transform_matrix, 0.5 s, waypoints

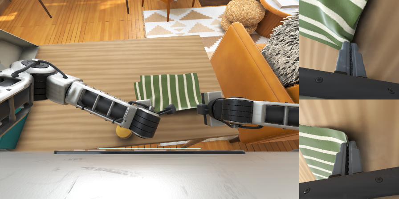R 317 -207 31, 44 5 -90, -89 -10 -44, 2. L 289 21 27, 45 5 -89, -89 -10 -45, 2. Base. Head 0 63. Camera 103 0 521, 45 0 -89, 0 -100 0
right matrix: 0.111 -0.892 0.438 0.317 -0.994 -0.099 0.049 -0.207 0.000 -0.440 -0.898 0.031; gripper: 0.002
left matrix: 0.115 -0.887 0.447 0.289 -0.993 -0.105 0.049 0.021 0.003 -0.450 -0.893 0.027; gripper: 0.002
base: 0.000 0.000 0.000
head: 0.000 1.100

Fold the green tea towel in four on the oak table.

right matrix: 0.110 -0.891 0.440 0.317 -0.994 -0.098 0.049 -0.207 0.000 -0.443 -0.897 0.030; gripper: 0.000
left matrix: 0.115 -0.887 0.447 0.288 -0.993 -0.104 0.049 0.021 0.003 -0.449 -0.893 0.031; gripper: 0.040
head: 0.002 1.099
